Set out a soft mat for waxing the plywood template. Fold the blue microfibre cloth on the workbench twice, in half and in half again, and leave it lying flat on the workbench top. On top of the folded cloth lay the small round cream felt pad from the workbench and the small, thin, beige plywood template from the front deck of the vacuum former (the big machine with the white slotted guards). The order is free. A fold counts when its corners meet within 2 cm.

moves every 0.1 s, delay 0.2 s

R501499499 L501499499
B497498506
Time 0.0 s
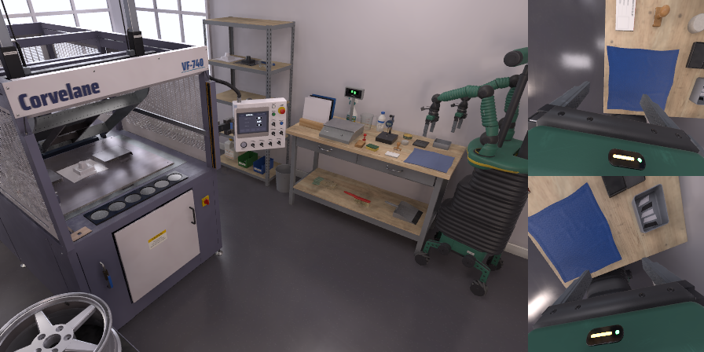C530 R884761884500600500572500569110e943654849 L813755851500600500572500569110e862659796

B489494521
B480490538
B475487548
B475486549
B479488542
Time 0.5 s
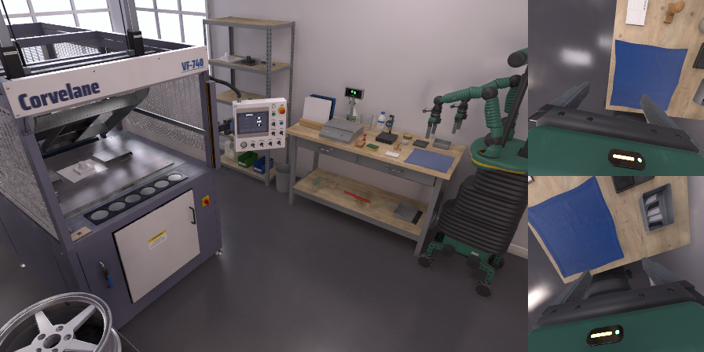C530 R883762877501600500565500576110e946654848 L816756836501600500565500576110e871659787

B487493526
hold
hold
hold
L500498497
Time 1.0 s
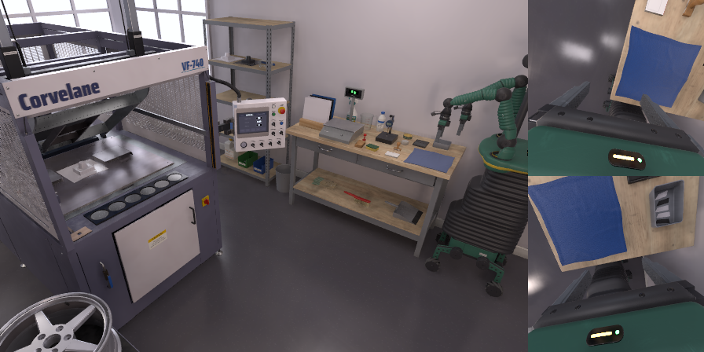C530 R885762872500600500558500581110e948654848 L821755826500600500558500581110e879659781

hold
hold
hold
R500499501
hold
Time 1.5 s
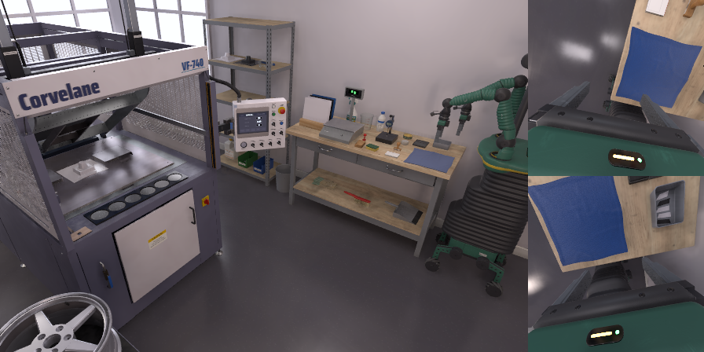C530 R884761871500600500558500581110e948654847 L821755825500600500558500581110e879659781

hold
R494505506500492500493 L498506504500508500493
R486511513500485500486 L494513509500515501486
R481514517501482500500 L490517513500518501500
R481515518501482501494 L489517513500518500493
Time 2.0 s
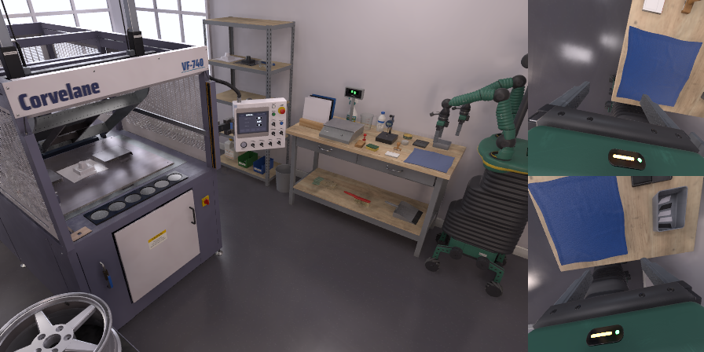C530 R881764874501600500549500587096e943655850 L820758827500600500567500574097e876660783

R483514517501482501500 L491516511500518500500
R483513516501482501493 L493515511501518501493
R483512515501482501500 L493515511501518501500
R483513516501482501493 L491515511500518501493
R483514516501482501500 L491516511500518501500
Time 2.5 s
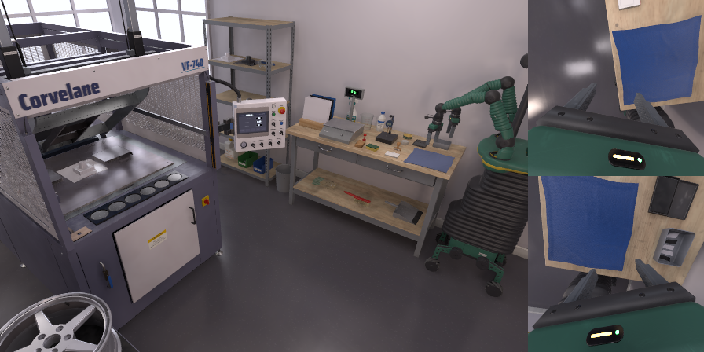C530 R871772883500600501516499599083e931660857 L814768834500600500588500547083e868665788

R482514516501483500493 L491516512501518501493
R482513516501483500500 L492516512501518501500
R483513516500482501493 L492515511500518501494
R484513516500482501500 L491515511500518501500
R483513516501482501494 L491516511500518501493
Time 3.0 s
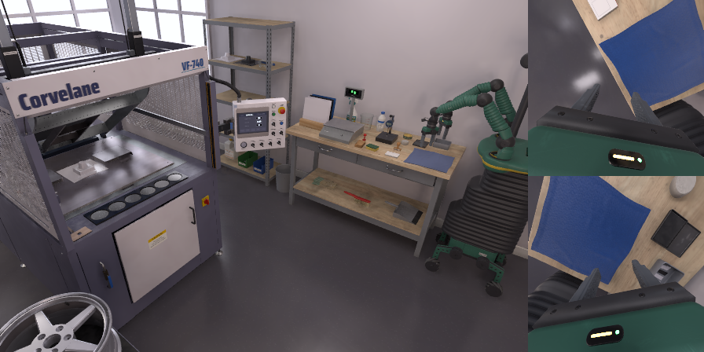C530 R861780892500600501482499598062e920667865 L809778840499600500599501514063e860672793

R482513517501482501500 L492516511501517501500
R482514516501482501493 L492515512501518501493
R483514516501483501500 L491515512500518501500
R483513516501483501493 L491516511500518501493
R483513516501482501500 L492516511501518501500
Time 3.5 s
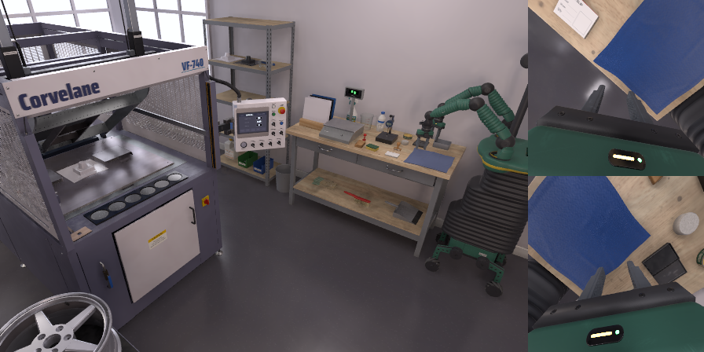C530 R851789901499600501450498587049e912677874 L803787847498600501598502480049e852680797

R483513516501482501493 L492516511501517501493
R483514515501483501500 L491516512501516501500
R482517515501485501497 L490518512500515501497
R482520516501488501500 L489521512500513501500
R482523515500490501500 L487525512501510501500
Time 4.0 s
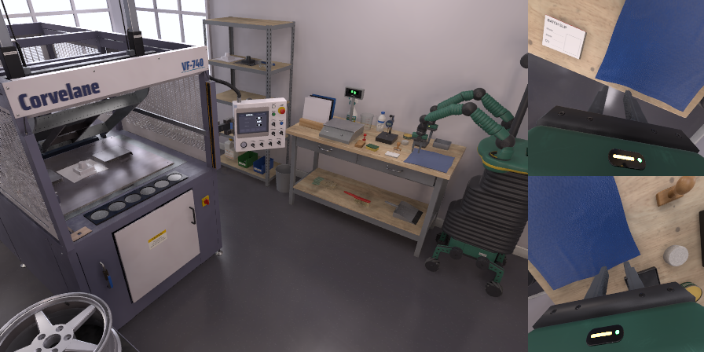C530 R841797910498600502425497566032e905689882 L798797854498600501587502451032e845691801

R482528514500494501500 L485529512501506501500
R484529512501498501500 L485530511
R490519507 L490519507500501501500
hold
hold
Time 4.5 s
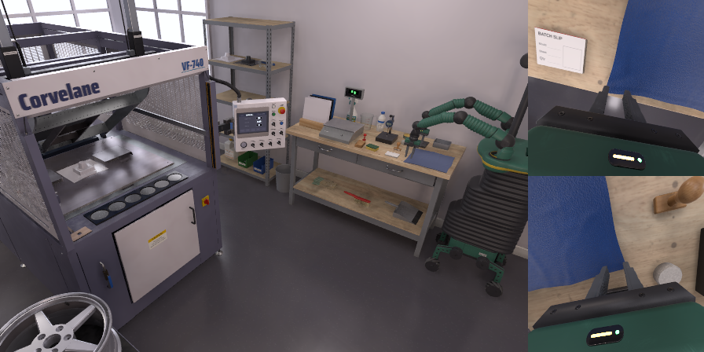C530 R832812917498600501419497558032e897707887 L790812860498600502581503441032e840708807

hold
hold
R500499500500500500500
hold
L501498500
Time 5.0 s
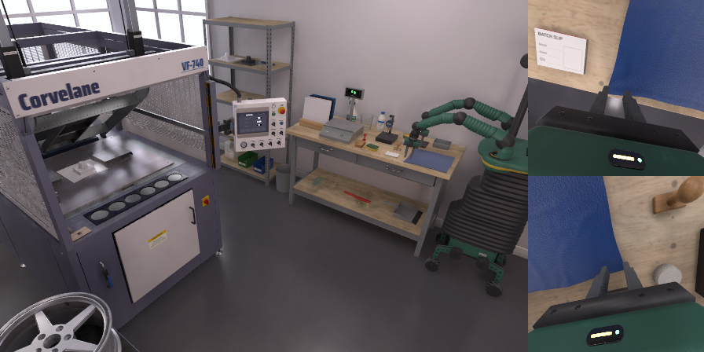C530 R832811917497600502419497559032e897707887 L790811860497600502581503441032e840707807

L502497499
hold
hold
hold
R499507500499500499500 L498507500500500499500
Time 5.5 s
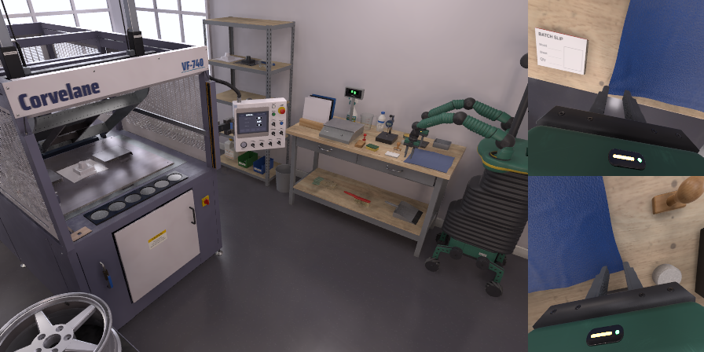C530 R832811917497600502419497559032e897707887 L790811860497600502581503441032e840707807

R497515501499500498500 L496515501499500498500
R497517501499500498500 L496517502498500498500
R497515501499500499500 L497515502
R499512500 L499512500500500500500
R501509499 L501509499
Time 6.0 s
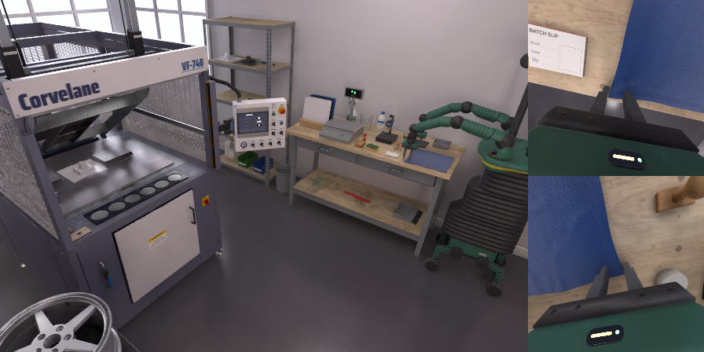C530 R830818918500600500419500559032e895716887 L788818861500600500581500441032e839717809

R502505499 L502505498500500500500
hold
hold
R501505499500500500493 L501504499500500500493
hold
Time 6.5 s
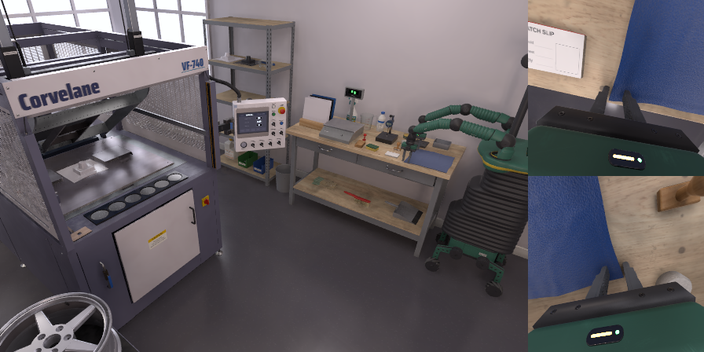C530 R830820918500600500419500559032e894719887 L788820861500600500581500441031e838720809

L500503500
R499505501500500500497
hold
hold
R500504500500500500493 L499503500500500500490
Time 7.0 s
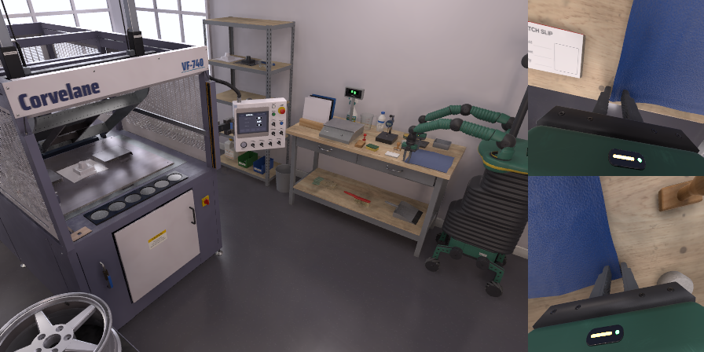C530 R830820918500600499419500559023e894719887 L789820860500600500581500441025e838720809

hold
L499502501
hold
R499504501501500501492 L499502501500500501494
R499503501
hold
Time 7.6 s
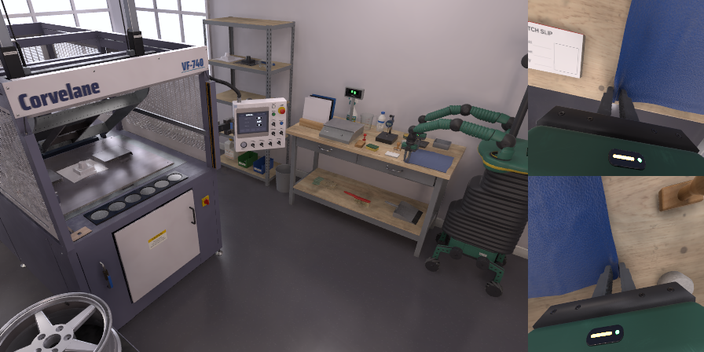C530 R830820918500600499419501559011e894719887 L789820860501600500581499441010e838720810

hold
R500503500500500500495 L500502500500500500495
R500503500500500500495 L500501500500500500495
hold
hold
